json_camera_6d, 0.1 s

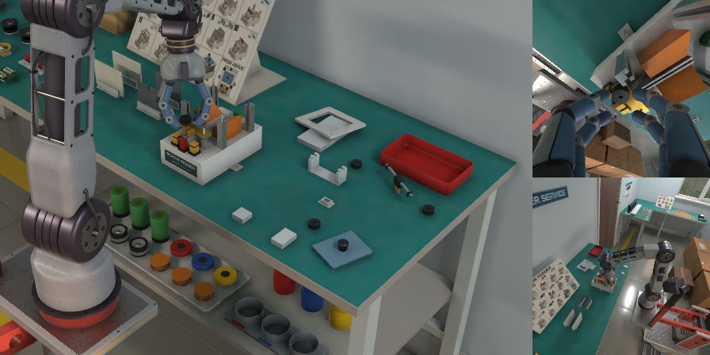R -172 -126 1812, 3 93 37, 98 -10 17, 31, tips 18 -24 147, 18 24 147, -18 23 146, -18 -23 146. Base. Camera 1100, 2 -80 -59
{"arm": {"position": [-0.172, -0.126, 1.812], "rotation": [-0.197, -0.356, 0.914, 0.980, -0.102, 0.171], "gripper": 0.031, "thumb": [0.018, -0.024, 0.147], "index": [0.018, 0.024, 0.147], "middle": [-0.018, 0.023, 0.146], "ring": [-0.018, -0.023, 0.146]}, "base": [0.000, 0.000, 0.000]}

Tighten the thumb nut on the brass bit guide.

{"arm": {"position": [-0.169, -0.126, 1.813], "rotation": [-0.358, -0.330, 0.873, 0.931, -0.202, 0.305], "gripper": 0.031, "thumb": [0.018, -0.024, 0.147], "index": [0.018, 0.024, 0.147], "middle": [-0.018, 0.023, 0.146], "ring": [-0.018, -0.023, 0.146]}, "base": [0.000, 0.000, 0.000]}
